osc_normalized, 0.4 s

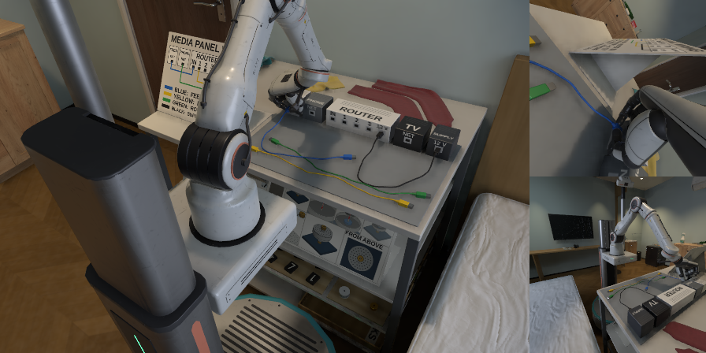R 679 236 34, 41 8 -91, -1 100 9, 0, tips 25 52 154, 26 82 156, 9 64 89, -14 61 80, -31 59 72. Base. Camera -374 -469 797, 59 48 -65, 58 -81 -8

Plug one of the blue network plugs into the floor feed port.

[0.006, 0.002, -0.002, 0.000, 0.000, 0.000, 0.98, -0.002, -0.049, 0.020, -0.009, 0.060, 0.022, 0.000, 0.000, 0.000, 0.000, 0.000, 0.000, 0.000, 0.000, 0.000, 0.000, 0.000, 0.000]
